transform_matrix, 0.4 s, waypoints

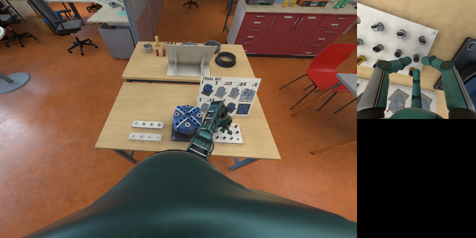R 459 -324 64, 0 0 -100, 38 92 0, 27, tips 0 -22 153, 19 11 153, -19 11 153. Camera 99 -7 824, 52 -5 -85, -9 -100 0
matrix: -0.924 0.383 0.005 0.459 0.383 0.924 0.002 -0.324 -0.004 0.004 -1.000 0.064; gripper: 0.027; thumb: 0.000 -0.022 0.153; index: 0.019 0.011 0.153; middle: -0.019 0.011 0.153

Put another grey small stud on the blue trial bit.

matrix: -0.924 0.383 0.004 0.459 0.383 0.924 0.003 -0.325 -0.003 0.004 -1.000 0.031; index: 0.018 0.011 0.153
